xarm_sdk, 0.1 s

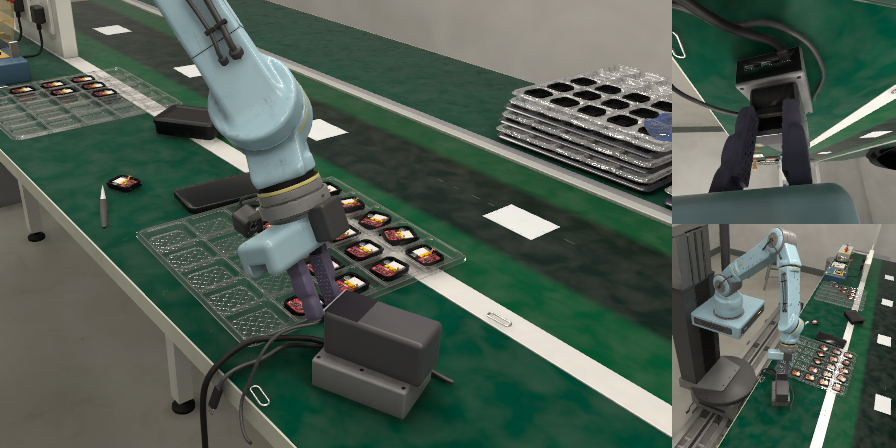R 503 -325 76, 12 -40 -91, 94 35 -3, 22. Camera 120 -815 484, 55 69 -47, 79 -62 2
arm.set_servo_cartesian([503.0, -324.8, 76.1, -178.3, 24.4, 110.9])
arm.set_gripper_position(257)

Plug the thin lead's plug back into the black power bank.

arm.set_servo_cartesian([504.4, -327.0, 74.1, -178.3, 24.5, 111.0])
arm.set_gripper_position(144)
